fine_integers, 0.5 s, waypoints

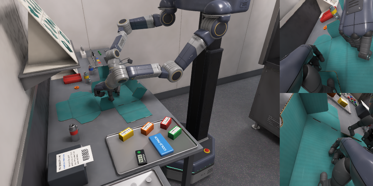R 531 -40 0, 1 0 -100, 34 94 1, 32, tips 15 15 107, 16 80 108, 6 44 74, -10 40 66, -22 39 60. L 639 42 38, 8 -15 -99, -47 87 -17, 31, tips 19 -15 107, 16 -78 108, 6 -44 74, -10 -40 66, -21 -39 60. Base. Camera 840 926 570, -37 -79 -50, -89 44 -4
53057,-4042,-44,5444,30836,63,3171,1483,1531,10710,1555,8033,10778,612,4370,7430,-997,4037,6647,-2158,3925,6003,63945,4210,3790,-7548,29976,-2613,3088,1913,-1479,10723,1587,-7782,10782,614,-4353,7427,-988,-4033,6628,-2138,-3916,5962,0,0,0

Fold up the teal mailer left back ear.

52928,-4195,-1818,5324,30940,-10,3202,1293,1448,10827,1505,7978,10976,613,4377,7430,-999,4043,6648,-2136,3932,6004,64114,2522,1544,-6823,30496,-1261,3185,1531,-1369,10665,1572,-7782,10776,615,-4359,7428,-991,-4039,6633,-2055,-3914,5955,5,20,4
